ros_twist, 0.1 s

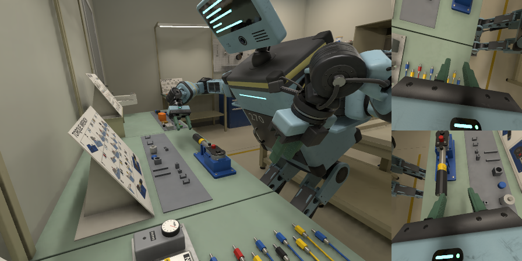R 379 -267 106, -1 74 -67, 99 11 11, 52. L 315 319 174, 0 -46 -89, -100 0 0, 30. Base. Camera 631 651 368, -31 -91 -28, -94 34 -6

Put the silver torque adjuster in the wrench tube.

right_twist: {linear: {x: 0.068, y: 0.001, z: 0.025}, angular: {x: -0.60, y: -0.09, z: 0.09}}
right_gripper: {position: 0.052}
left_twist: {linear: {x: 0.000, y: 0.000, z: 0.000}, angular: {x: 0.00, y: 0.00, z: 0.00}}
left_gripper: {position: 0.030}
cmd_vel: {linear: {x: 0.000, y: 0.000}, angular: {z: 0.00}}
